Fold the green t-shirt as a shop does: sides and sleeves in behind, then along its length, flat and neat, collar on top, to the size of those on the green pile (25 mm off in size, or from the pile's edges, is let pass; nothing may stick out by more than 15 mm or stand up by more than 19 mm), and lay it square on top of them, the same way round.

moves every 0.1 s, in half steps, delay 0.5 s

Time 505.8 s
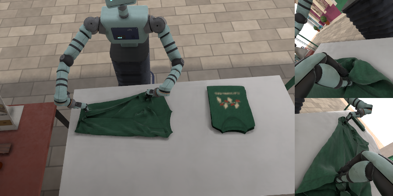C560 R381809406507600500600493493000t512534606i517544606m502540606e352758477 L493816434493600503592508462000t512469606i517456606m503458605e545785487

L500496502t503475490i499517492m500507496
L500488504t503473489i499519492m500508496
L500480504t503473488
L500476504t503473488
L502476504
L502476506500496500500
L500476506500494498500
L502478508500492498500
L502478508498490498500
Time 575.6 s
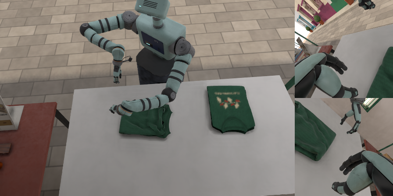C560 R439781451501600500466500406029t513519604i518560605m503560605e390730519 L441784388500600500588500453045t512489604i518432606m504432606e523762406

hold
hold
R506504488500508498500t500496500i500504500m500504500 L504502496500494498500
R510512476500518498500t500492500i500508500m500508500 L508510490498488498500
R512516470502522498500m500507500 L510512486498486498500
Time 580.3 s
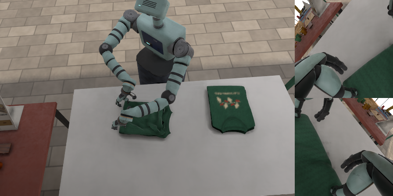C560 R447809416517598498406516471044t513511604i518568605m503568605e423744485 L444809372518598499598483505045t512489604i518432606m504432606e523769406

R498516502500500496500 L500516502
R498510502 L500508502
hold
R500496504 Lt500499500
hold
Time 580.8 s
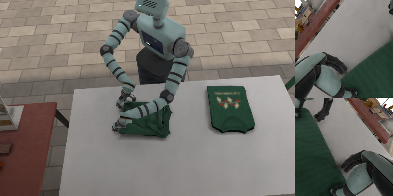C560 R447815415519598498406518471044t513511604i518568605m503568605e423748486 L443815372520598499598480505045t512489604i518432606m504432606e521770408

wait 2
R500500504t500501501 L502500504
R500502504 L502502504
R502502502 L502502504t501499501
R502502502
Lt501500500
L502502502500502498500
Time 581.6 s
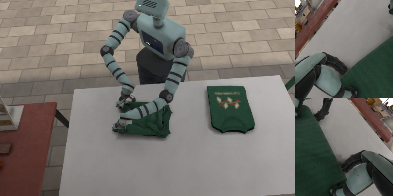C560 R447817415521598498406519471044t513511604i518568605m503567605e423750486 L443817372520598499598480505044t512489604i518432606m504432606e520770409

Rm500501501
Rt500500499 L502504504
hold
hold
hold
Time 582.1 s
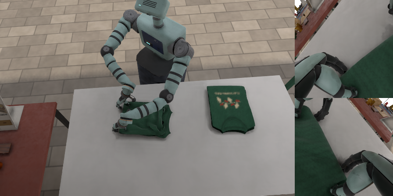C560 R447817415520598498406519471044t513511605i518568605m503567605e424750486 L443817372520598498598480505044t513489605i518432605m504432606e520771409

Rt500505500i500495500m500496500 Lt500495500i500505500m500506500
R504502504 L504502504
Rm500496500 L506502504
R504500504t500504500i500496500m500496500 L506502502t500496500i500505500m500506500
R504500504t500504500i500496500m500496501 L506502502t500496500i500505500m500506500
R504500504i500496500m500496501 L506502502t500496500i500505500m500506500
R504500504t500504500i500496500m500496500 L506500504t500495500i500505500m500506500
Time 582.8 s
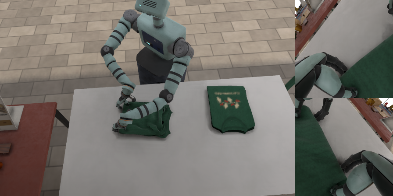C560 R447817415520598498406519471041t513512604i518566605m503566605e424750486 L443817372520598498598480504041t513488605i518433605m504434606e520771409

R504502504t500504500i500496500m500495500 L506500504t500495500i500505500m500506500
R504502504t499505500i500496500m500495500 L506502502t500495500i500505500m500506500
R504500504i500496500 L506502502t500494500i500505500m500506500
R504500504t500505500i500496500m500496500 L506500502t500494499i500505500m500506499
R504502502t500506500i500496500m500495500 L506500502t500493499i500505500m500507499
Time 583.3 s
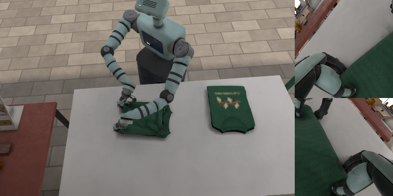C560 R448817416521598498406519471031t513516604i518560605m504560605e424750486 L444817372520598498598480504030t513484605i518440605m504443606e521771409

R504502502i500496500 Lt500493500i500505500m500507499
R506502504t500506500i500495500m500495500 L504502502t500499500i500506500
Rt500507499i500495500m500495500 L506502502i500506500m500507499
R504502504t500507499i500495500m500495500 L506502502i500507499m500507499
R506502504t500502500i500494500m500495500 L506502502i500507499m500507499
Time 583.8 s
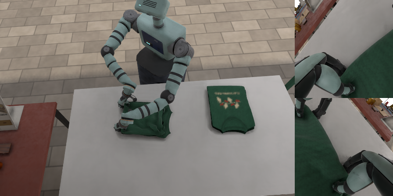C560 R449818416521598498406519471022t513520605i518555605m504554605e424750486 L445818372521598498598479504019t513480605i518447605m504450606e522772408

Rt500502499i500493499m500494499 Li500507499m500507499
R506502504i500492499m500494499 L506502502i500506499
Ri500492499m500494499 L506502502i500506498
R506502502m500494500 L506502502t501490499i499504499m500504498
Rt499502500i499493498m500494499 Lt501485497i499506498m500505497
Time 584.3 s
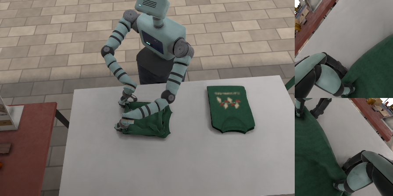C560 R449817416521598498406519471014t513523605i518550606m504548606e424750486 L446818372521598498598479504014t512481605i518454606m504456607e523772408

Rt499506499i499496498m500498498 L504500502t502482496i499507497m500506496
Rt500511498i499493498m500497498 Lt502483496i499508497m501506497
Rt500516497i499492497m501496498
hold
hold
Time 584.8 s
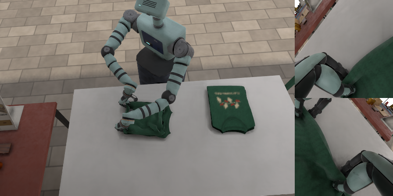C560 R450817416521598498406519471010t514521605i518544606m503542606e424750485 L447818372521598498598479504011t512482605i518458605m503459607e524772408

Rt500515496i499491496m500495497 Lt502485497m500506497
Rm500494497
hold
Lt502484496i499506497
Rt500517495i498490496 Lt502482496i499508497m500507497
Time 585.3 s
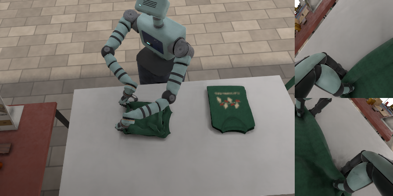C560 R450817417521598498406519471006t514523605i518541605m504541606e425750485 L447818372521598498598479504006t511479605i517460605m504460606e524772408

Rt501524492i498486494m501492496 Lt503475492i499512494m501509495
Rt502528489i497482491m501490494 Lt504471489i499515492m501510494
Lt504471489
R502500502t502528489
R502488502500500502500t502528489m501490495 L502488500500498502500
R504472502500498504500t502529489i497483491 L502470500500496504500
R506460502500496506500m502490495 L504460500498496506500
R508456504500498506500 L506456502498498506500t504472490
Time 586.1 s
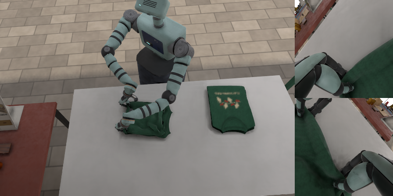C560 R450817417521598498406519471005t514523605i517540605m504541606e425750485 L447818372521598498598479504004t511478605i517462604m503461606e524772408

R508456504500500506500i497483491 L510454504500500506500
R510458504500500506500 L512456504
R510460502500500504500 L510458502502500504500
R510458502502500504500 L510458500500500506500m500510494
R510458502502500506500 L510458502500500506500
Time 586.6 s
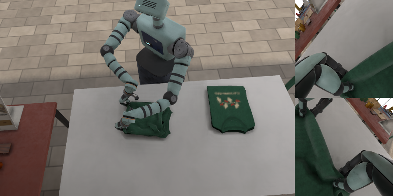C560 R451811416518598498406517470003t514524605i518540605m504540606e424747485 L447812372518598498598482507003t511477605i517462604m504461606e526772407

R512460502 L512458502
R514460502500500504500 L512458504502500504500
R512460504500500504500 L512458502500500504500
R512460504500500504500t502529489 L514460502500500504500
R512458502500500504500 L514458502500500504500
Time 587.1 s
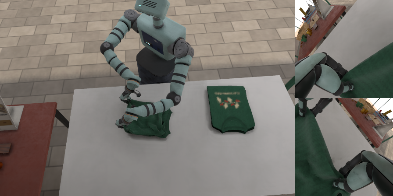C560 R454801416513599499405512470003t514524605i518540605m502539606e426739483 L450801371513599498599487507003t511477605i517461604m504460606e531769404

R514460502500500504500 L514460502500500504500
R514462504500500504500 L514460502502500504500
R510474504 L508474504
R502488504500500502500 L504488504i498515492
hold
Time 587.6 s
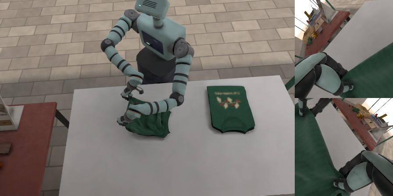C560 R457790416509600499405509470003t514524605i518540605m502539606e429731481 L454790371509600499599491507003t511477605i518461604m504460606e535766401

hold
Lt504472489
hold
hold
hold
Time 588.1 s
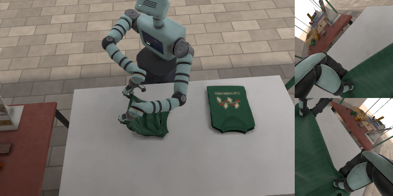C560 R459784416506600499405506470003t514524605i518540605m502540606e432726480 L456784371507600500600493507003t511477605i518461604m504460606e538764400

R500498504
hold
hold
hold
L500496502
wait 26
R500496504
R500486504e506484502 L500486504498500502500e500488500
R502470504e514452506 L500468504e504462500
R502454506498500502500e522432510 L502452506e504440502
R502444506e522430512 L504444506e502432506
R500442506e522436512 L502442504e496434508
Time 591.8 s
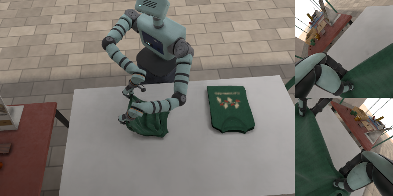C560 R459784416506600499405506470003t514524605i518540605m502540606e432726480 L456784371507600500600493507003t511477605i518461604m504460606e538764400

R498452504e518448510 L498452502e494442510
R498460502e516456508 L496460502e494448510
R498464500500500498500e516460506 L498464502e494452510
R500468502e514464506 L500468502e494456512
R500478504e512474504 L502480502e494466510
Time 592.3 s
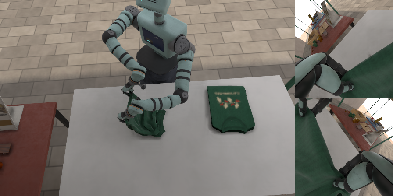C560 R460775416506600499405505470003t514524605i518540605m502540606e436712482 L456775371506600499600494507003t511477605i518461604m504460606e540752400

R500492504500500500500e510488500 L500494504
Re504502498
hold
hold
hold
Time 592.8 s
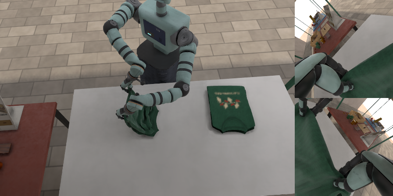C560 R459765416506600499405506470003t514524605i518540605m502540606e440698485 L456765371506600499600494507003t511477605i518461604m504460606e539738403

hold
hold
R504488504 L506486504
R508482502500498502500 L510478504502502500500
R510476502500498504500 L512474504502502502500
